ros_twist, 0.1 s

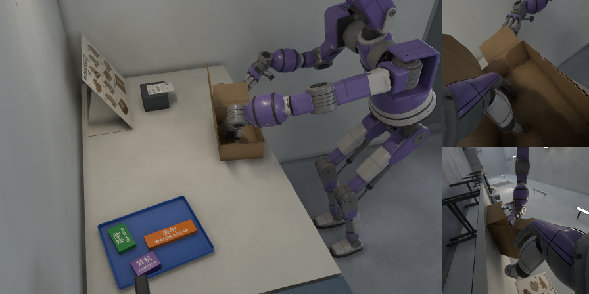R 496 -268 58, 77 28 -58, 14 81 57, 47, tips 15 15 124, 21 77 125, 4 77 125, -12 78 122. L 618 3 17, 1 1 -100, 7 100 1, 64, tips 15 -7 124, 21 -86 125, 4 -85 125, -13 -86 122. Base. Camera 1015 1231 1063, -21 -74 -64, -96 27 0

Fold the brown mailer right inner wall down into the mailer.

right_twist: {linear: {x: 0.010, y: 0.059, z: 0.051}, angular: {x: 0.47, y: -0.09, z: 0.00}}
right_gripper: {position: 0.047}
right_thumb: {thumb_x: 0.000, thumb_y: 0.000, thumb_z: 0.000}
right_index: {index_x: 0.000, index_y: 0.000, index_z: 0.000}
right_middle: {middle_x: 0.000, middle_y: 0.000, middle_z: 0.000}
right_ring: {ring_x: 0.000, ring_y: 0.000, ring_z: 0.000}
left_twist: {linear: {x: 0.000, y: 0.000, z: 0.000}, angular: {x: 0.00, y: 0.00, z: 0.00}}
left_gripper: {position: 0.068}
left_thumb: {thumb_x: 0.000, thumb_y: 0.000, thumb_z: 0.000}
left_index: {index_x: 0.001, index_y: 0.010, index_z: 0.010}
left_middle: {middle_x: 0.000, middle_y: 0.000, middle_z: 0.000}
left_ring: {ring_x: 0.000, ring_y: 0.000, ring_z: 0.000}
cmd_vel: {linear: {x: 0.000, y: 0.000}, angular: {z: 0.00}}
